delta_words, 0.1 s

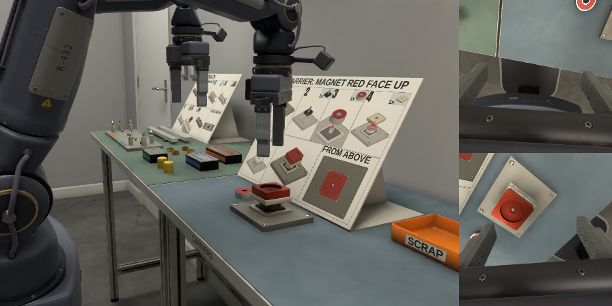R 74 125 688, 0 100 0, -34 0 -94, 95. L -91 61 887, 0 100 0, 55 0 -84, 110. Camera 275, 0 20 98, 100 -1 0

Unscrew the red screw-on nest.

R right 1 down 6 away 6 cw 6 L tipaway 0
